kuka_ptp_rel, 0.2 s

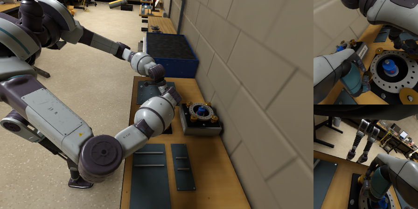R joints 87 36 -80 95 105 -95 -102, 575 -93 853, 0 0 -100, -94 34 0, 6, tips 24 39 133, 26 77 135, 9 54 92. L joints 72 38 -63 106 47 -62 21, 701 30 853, 0 0 -100, -77 64 0, 6, tips 24 -40 134, 26 -77 135, 9 -55 93. Torso joints 481. Base. Camera 548 -707 1554, 9 74 -66, 100 -5 8

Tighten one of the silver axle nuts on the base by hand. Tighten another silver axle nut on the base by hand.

R: PTP_REL {A1 -0.01, A2 0.04, A3 0.02, A4 0.00, A5 0.01, A6 0.00, A7 -0.05}
R: GRIP(5.2)
R: SET_index({index_x 0.2, index_y -0.9, index_z 0.1})
L: PTP_REL {A1 -0.01, A2 -0.11, A3 -0.03, A4 -0.03, A5 -0.10, A6 -0.06, A7 0.06}
L: GRIP(4.9)
